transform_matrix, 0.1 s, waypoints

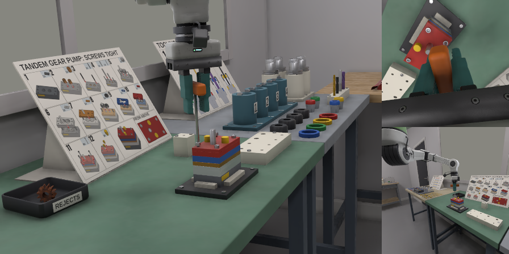R 689 -200 1007, 0 0 -100, 91 41 0, 21. Base. Camera 612 724 1169, 10 -97 -21, -99 -8 -6
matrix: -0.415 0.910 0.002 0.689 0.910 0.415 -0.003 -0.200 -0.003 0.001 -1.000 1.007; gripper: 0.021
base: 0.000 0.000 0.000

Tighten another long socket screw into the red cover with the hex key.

matrix: -0.146 0.989 -0.001 0.690 0.989 0.146 -0.004 -0.199 -0.003 -0.001 -1.000 1.006; gripper: 0.000
